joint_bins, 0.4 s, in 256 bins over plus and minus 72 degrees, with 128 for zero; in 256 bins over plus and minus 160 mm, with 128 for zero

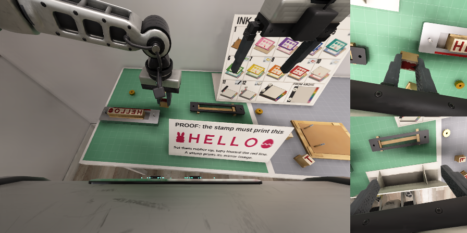R joints 90 51 -61 119 -74 115 -108, 349 -202 244, 0 0 -100, 0 -100 0, 110. L joints 103 22 -108 109 -83 74 75, 374 40 86, 0 0 -100, 17 99 0, 25. Torso joints 421. Base. Head 0 59. Camera 108 0 418, 52 0 -86, 0 -100 0

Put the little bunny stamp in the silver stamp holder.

128 128 128 128 128 128 128 255 127 132 129 132 127 129 101 48 128 128 128 128 128 128
